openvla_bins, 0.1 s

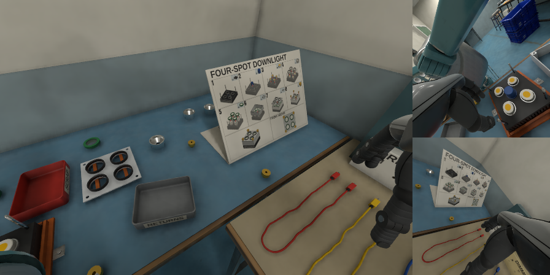R 208 65 212, 0 75 66, 46 -59 67, 96, tips 15 -12 123, 21 106 124, 4 106 125. L -392 119 283, 0 75 66, -61 -53 60, 45, tips 15 -17 124, 21 -77 125, 4 -77 125. Base. Camera 440, 0 -75 -66

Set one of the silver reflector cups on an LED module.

128 128 128 128 128 128 255 128 128 128 128 128 128 128 128 128 134 119 134 128 121 122 155 128 133 128 128 123 128 128 124 128 128 128 128
